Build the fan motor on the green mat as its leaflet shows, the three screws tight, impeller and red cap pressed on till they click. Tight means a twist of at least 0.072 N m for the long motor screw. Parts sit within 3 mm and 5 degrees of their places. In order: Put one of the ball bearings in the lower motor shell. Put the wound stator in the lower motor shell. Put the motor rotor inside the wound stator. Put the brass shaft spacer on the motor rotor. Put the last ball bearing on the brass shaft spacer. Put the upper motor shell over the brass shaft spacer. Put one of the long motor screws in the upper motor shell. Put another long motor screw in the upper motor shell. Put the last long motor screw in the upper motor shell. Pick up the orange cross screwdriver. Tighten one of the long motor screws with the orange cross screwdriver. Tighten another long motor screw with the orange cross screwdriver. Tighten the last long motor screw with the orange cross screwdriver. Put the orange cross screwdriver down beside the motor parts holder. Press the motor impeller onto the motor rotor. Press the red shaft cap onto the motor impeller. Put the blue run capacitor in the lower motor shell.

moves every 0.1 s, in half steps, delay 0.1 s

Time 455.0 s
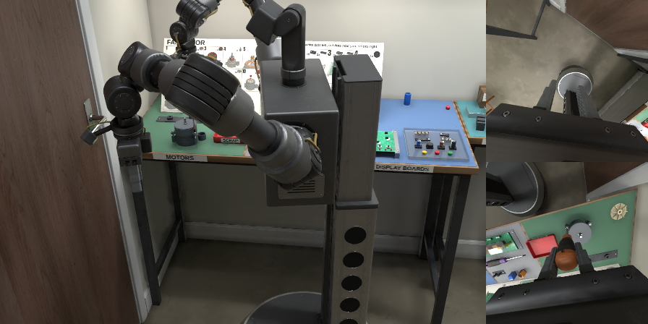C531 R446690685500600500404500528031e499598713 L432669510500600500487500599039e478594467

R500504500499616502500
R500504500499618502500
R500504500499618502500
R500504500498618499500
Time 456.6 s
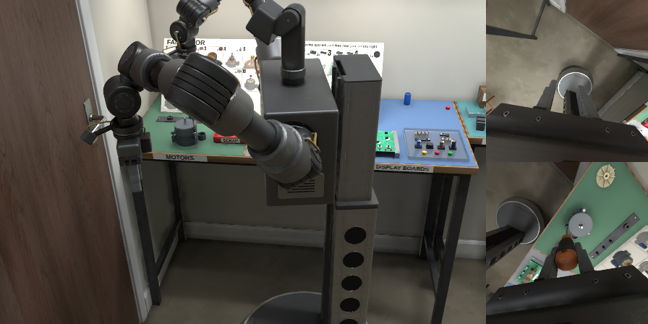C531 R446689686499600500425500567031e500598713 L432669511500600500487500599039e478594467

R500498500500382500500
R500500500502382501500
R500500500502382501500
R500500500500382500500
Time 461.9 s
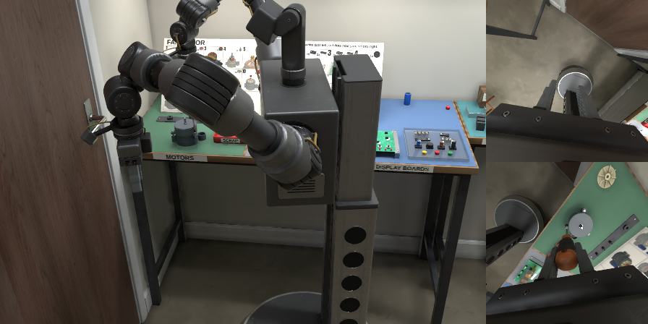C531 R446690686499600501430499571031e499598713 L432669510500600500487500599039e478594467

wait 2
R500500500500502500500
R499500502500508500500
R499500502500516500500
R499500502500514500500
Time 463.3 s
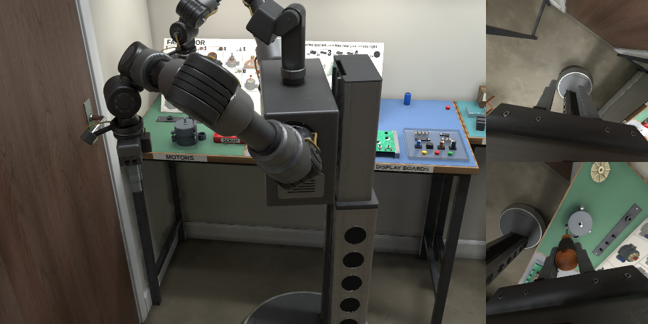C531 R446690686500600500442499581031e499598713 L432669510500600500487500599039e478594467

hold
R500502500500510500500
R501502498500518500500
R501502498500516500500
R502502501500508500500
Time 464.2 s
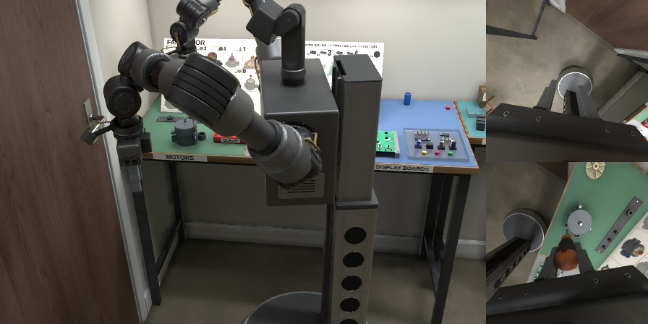C531 R446690686499600500450499586031e499598713 L432669510500600500487500599039e478594467

hold
R500502500500510500500
R500502500500520500500
hold
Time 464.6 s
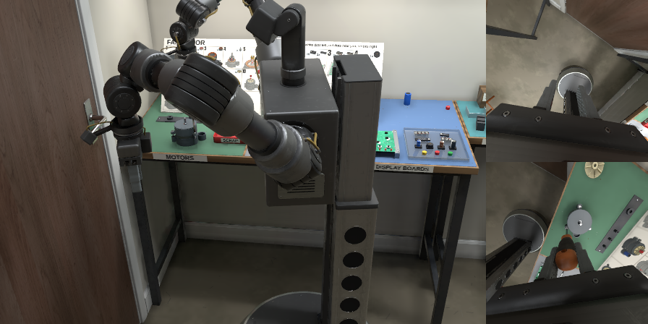C531 R446690686500600501453499588031e499598713 L432669510500600500487500599039e478594467

R500502500500508500500
hold
hold
R500496500
R502486501498498499500
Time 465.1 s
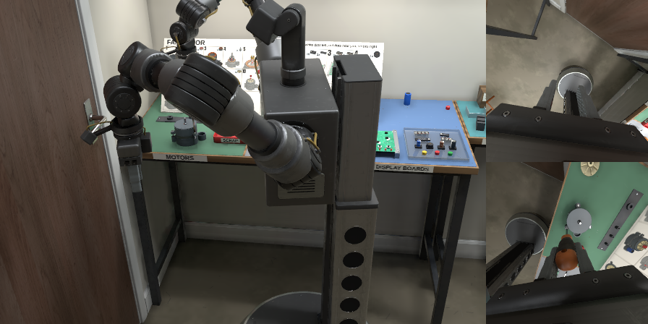C531 R446690686500600501458499591031e499598713 L432669510500600500487500599039e478594467

R502470501500478500500
R501458503500454500500
R496464521500428500500
R490478546500412500500
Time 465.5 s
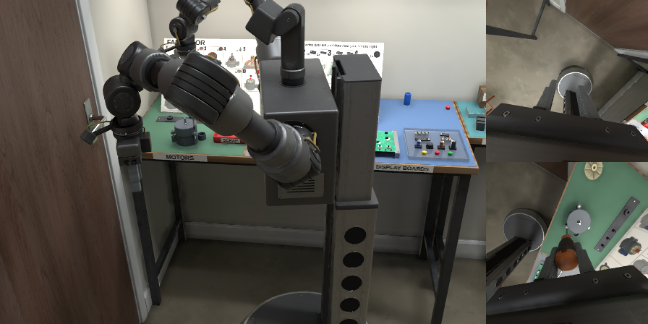C531 R446685686499600500445499584031e501596712 L432669511500600500487500599039e478594467

R484492563500404500500
R481500568500402500500
R478502562502402501500
R478504555502406501500
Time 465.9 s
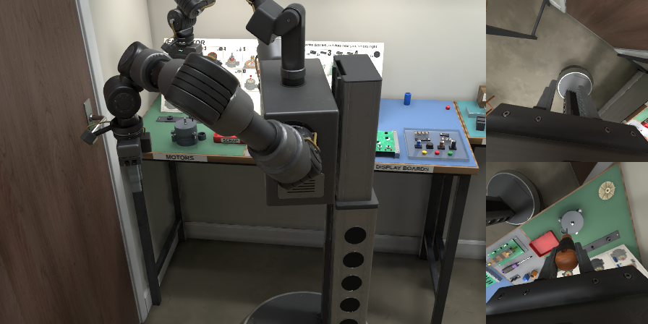C531 R443683697500600499407500536031e503596713 L432669511500600500487500599039e478594466

R482516536502420501500
R491528518503438499500
R496528507502464501500
R499518502500486500500
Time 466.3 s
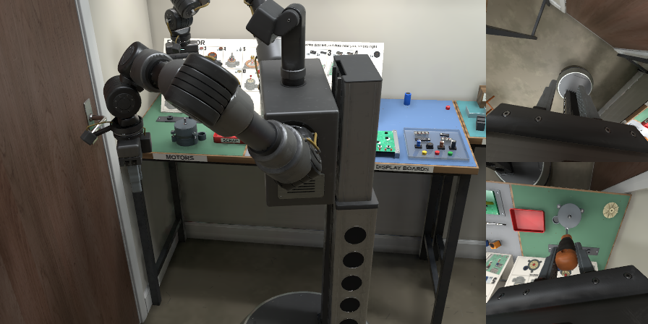C531 R440686705500600500402500481031e501597713 L432669510500600500486500599039e478594466

hold
hold
hold
R500500500
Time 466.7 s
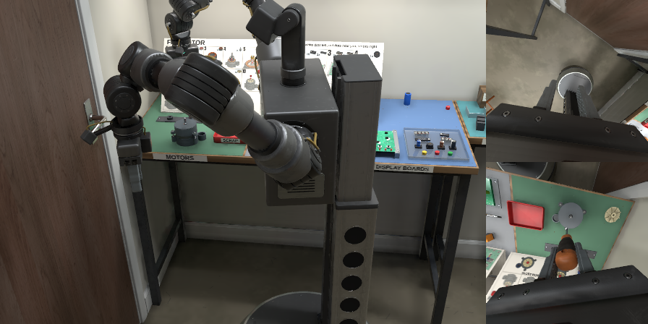C531 R440688705500600500403500475031e500598713 L432669511500600500487500599039e478594467

hold
R501502503
R502504504
hold
R502502501
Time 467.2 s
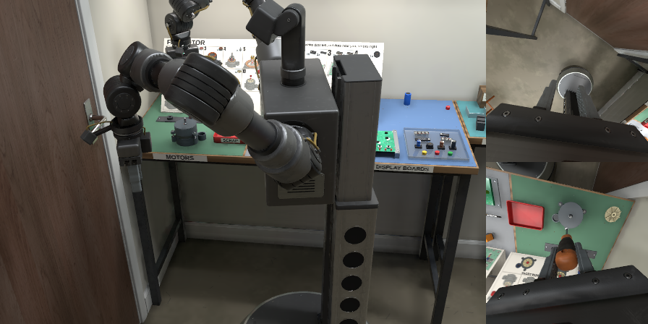C531 R440688705500600500403500475031e500598713 L432669511500600500487500599039e478594467

R500504500
R500510500
hold
R500504500
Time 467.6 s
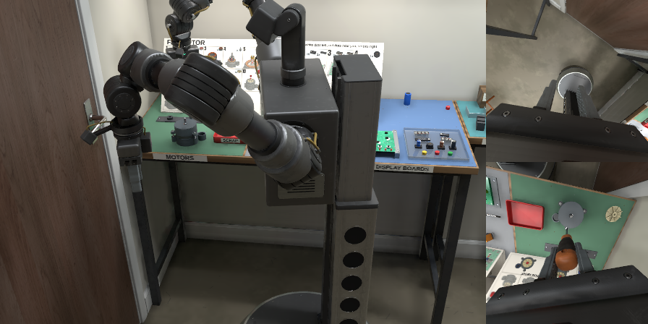C531 R440690706500600500403500475031e499598714 L432669511500600500487500599039e478594467

hold
hold
R502504501499514502500
R501506503499530502500
R501506503500540500500
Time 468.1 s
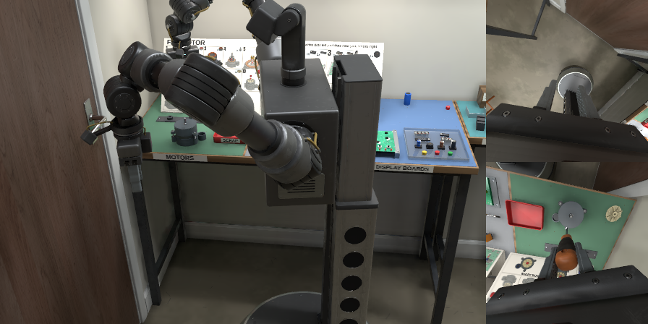C531 R440690706500600500403500478031e500599714 L432669510500600500487500599039e478594467

R501506503498540499500
R501506503500540500500
R501506503500538500500
R501506503500530500500
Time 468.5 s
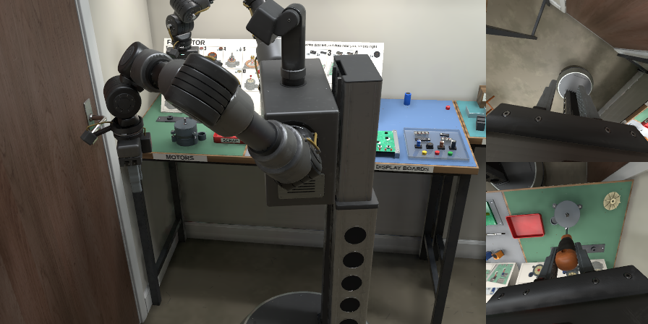C531 R440690706500600500400500504031e500600715 L432669510500600500487500599039e478594466

R500500500500492500500
hold
hold
hold
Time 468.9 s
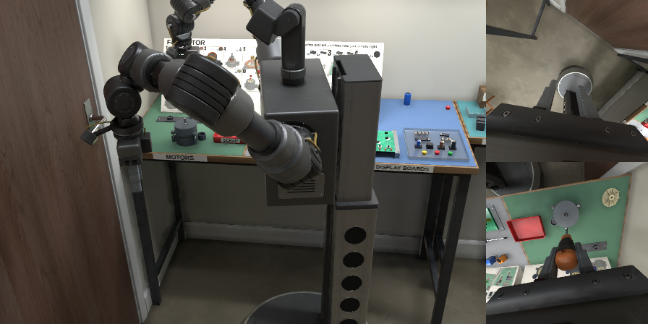C531 R440690706499600500400499506031e500600715 L432669511500600500487500599039e478594467

hold
R500500500500510500500
R500500500500516500500
R500500500500514500500
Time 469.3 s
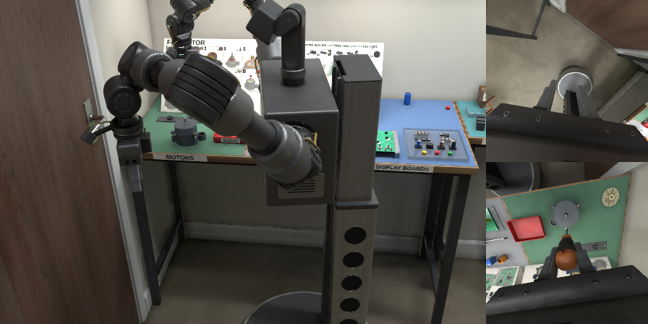C531 R440690706499600500401499510031e500600715 L432669511500600500487500599039e478594467

hold
hold
R500500500500516500500
R500500500500528500500
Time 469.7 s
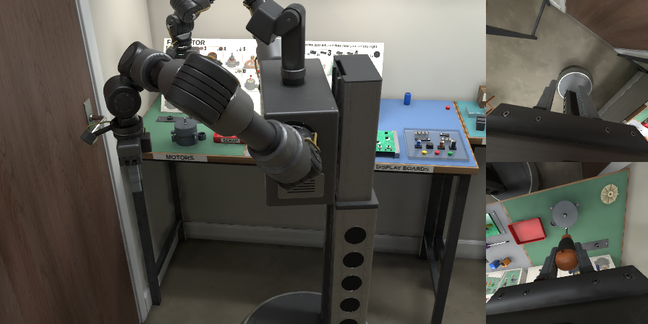C531 R440690706499600500401499515031e500600716 L432669511500600500487500599039e478594467

R500500500500524500500
R500500500500512500500
hold
hold
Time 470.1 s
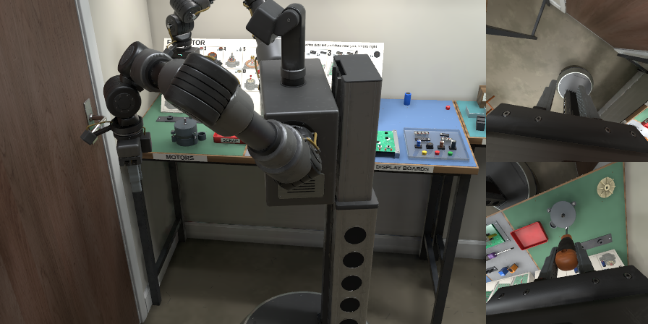C531 R440690706499600500404499527031e500600716 L432669511500600500487500599039e478594467

R500500500500506500500
R500500500500512500500
hold
hold
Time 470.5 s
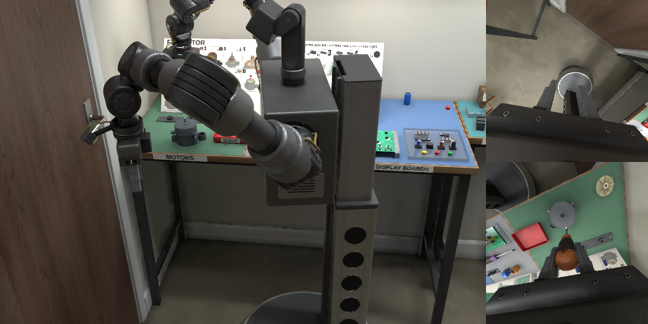C531 R440690706499600500405499532031e500601716 L432669511500600500487500599039e478594467

hold
R502484501
R502466501500506500500
R501452503504524498500
R504454505508546495500
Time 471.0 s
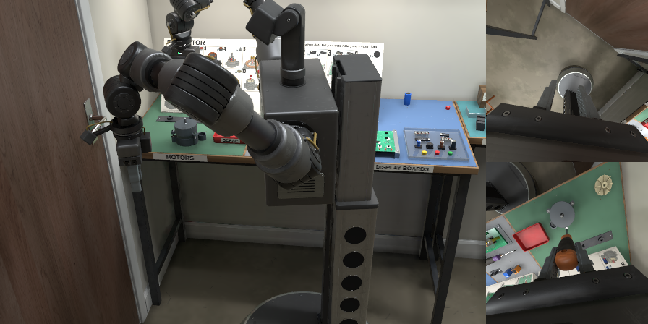C531 R440687706499600500406499533031e501599715 L432669511500600500487500599039e478594467

R508470514510560495500
R513488525511564493500
R516508531508562491500
R516522531508562491500
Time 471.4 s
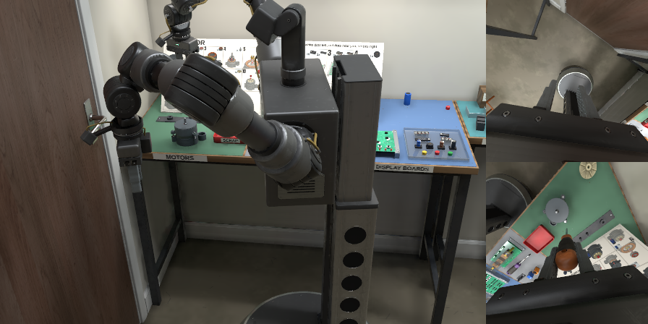C531 R442681709504600506424499565031e500596711 L432669510500600500487500599039e478594467

R517532529506562490500
R516532527506562490500
R516532527505562489500
R516532527505562489500e476516504
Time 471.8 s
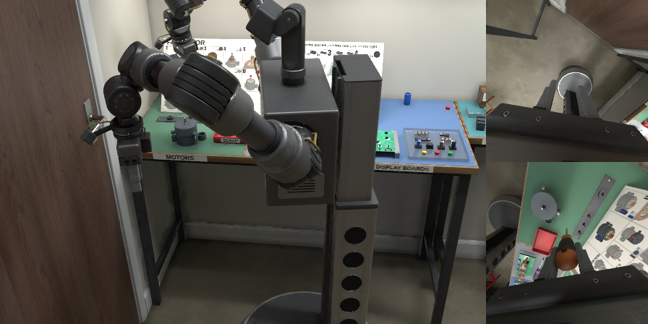C531 R445686714514599506457500590031e496598713 L432669511500600500487500599039e478594467

R516536524503560488500e476512501
R515538518502560489500e477518507
R510544511501552491500
R506546509500542493500
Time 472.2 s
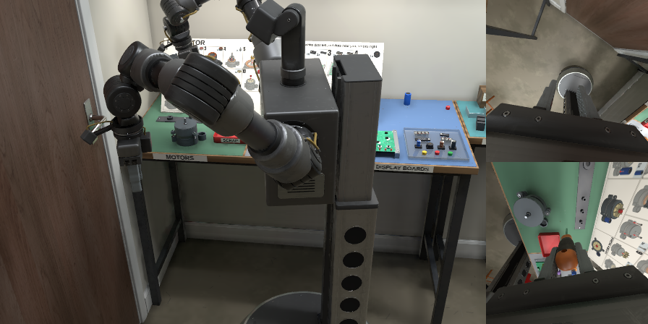C531 R448693719523597500498500600031e491602714 L432669511500600500487500599039e478593467

R504540505499524494500
R501528503
R498514499
hold
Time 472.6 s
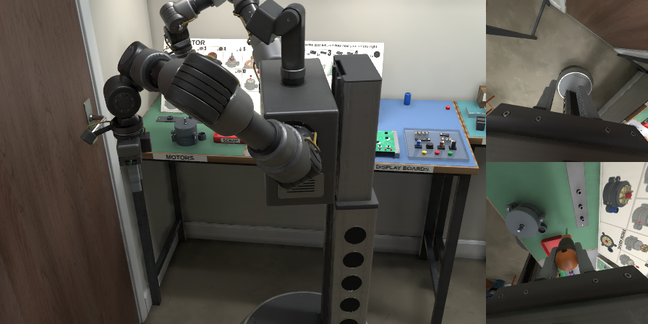C531 R449701720527596495518500598031e488608717 L432669511500600500487500599039e478594466

R501500498
hold
R500500500500502500500
hold
